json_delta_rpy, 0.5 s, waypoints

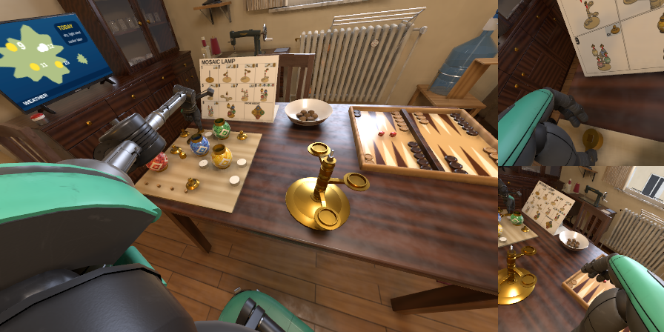R 512 -229 347, -10 37 -92, 73 66 19, 96, tips 15 -12 123, 21 106 124, 4 106 125, -13 107 122, -28 104 102. L 577 713 49, 0 0 -100, -50 -86 0, 40, tips 15 -20 125, 23 -74 126, 6 -74 126, -10 -40 66, -21 -39 60. Base. Head 35 37. Camera 153 50 476, 52 46 -72, 57 -81 -11

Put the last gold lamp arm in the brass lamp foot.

{"right": {"position": {"x": 0.1, "y": 0.1, "z": -0.1}, "thumb": {"thumb_x": -0.1, "thumb_y": 0.0, "thumb_z": 0.0}}, "left": {"position": {"x": -1.4, "y": 0.4, "z": -23.7}, "rotation": {"roll": 0.0, "pitch": 0.0, "yaw": 0.2}, "thumb": {"thumb_x": -0.1, "thumb_y": -0.1, "thumb_z": 0.0}, "middle": {"middle_x": 0.0, "middle_y": 0.7, "middle_z": 0.0}, "ring": {"ring_x": -0.1, "ring_y": 0.0, "ring_z": -0.4}, "little": {"little_x": 0.3, "little_y": 0.0, "little_z": 0.1}}, "base": {"forward": 0.0, "left": -0.1, "turn_left": 0.0}}
